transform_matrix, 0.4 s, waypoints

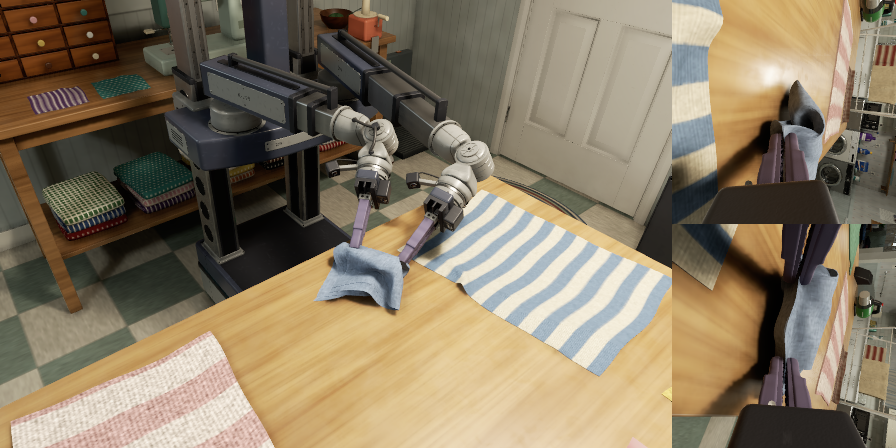R 633 -246 834, 54 -70 -46, 22 -41 88, 2. L 718 -209 835, 16 -87 -46, 19 -43 88, 2. Camera 1182 -717 1417, -63 49 -60, 61 79 1
right matrix: 0.809 0.224 0.543 0.633 0.584 -0.409 -0.701 -0.246 0.065 0.884 -0.462 0.834; gripper: 0.002
left matrix: 0.969 0.188 0.161 0.718 0.229 -0.429 -0.874 -0.209 -0.095 0.884 -0.458 0.835; gripper: 0.002

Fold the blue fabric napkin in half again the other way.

right matrix: 0.810 0.243 0.534 0.628 0.581 -0.454 -0.675 -0.235 0.078 0.857 -0.509 0.823; gripper: 0.000
left matrix: 0.966 0.208 0.155 0.713 0.238 -0.474 -0.848 -0.199 -0.103 0.856 -0.507 0.823; gripper: 0.000
